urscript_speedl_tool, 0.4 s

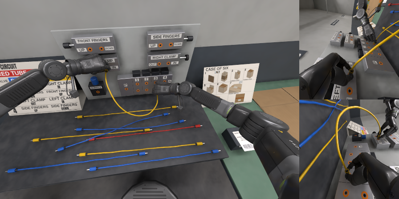R 41 536 550, -20 69 70, -98 -18 -11, 1, tips 12 36 124, 16 58 125, 6 45 62, -10 43 56, -22 42 51. L -216 354 519, 11 66 74, -92 34 -18, 1, tips 13 -36 124, 17 -58 126, 6 -45 63, -10 -43 55, -22 -42 51. Base. Head 0 48. Camera 620, 0 74 67, 100 0 0

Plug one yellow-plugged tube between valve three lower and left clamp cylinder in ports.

speedl(in_tool([-0.016, -0.001, 0.013, 0.00, -0.01, 0.00]), a=5) # right
rq_move(255) # right
set_thumb([0.000, 0.000, 0.000]) # right
set_index([0.000, 0.000, 0.000]) # right
set_middle([0.000, 0.000, 0.000]) # right
set_ring([0.000, 0.000, 0.000]) # right
set_little([0.000, 0.000, 0.000]) # right
speedl(in_tool([-0.014, -0.001, 0.012, 0.00, 0.00, 0.00]), a=5) # left
rq_move(255) # left
set_thumb([0.000, 0.000, 0.000]) # left
set_index([0.000, 0.000, 0.000]) # left
set_middle([0.000, 0.000, 0.000]) # left
set_ring([0.000, 0.000, 0.000]) # left
set_little([0.000, 0.000, 0.000]) # left
set_base([0.000, 0.000, 0.000])
set_head([0.00, 0.00])
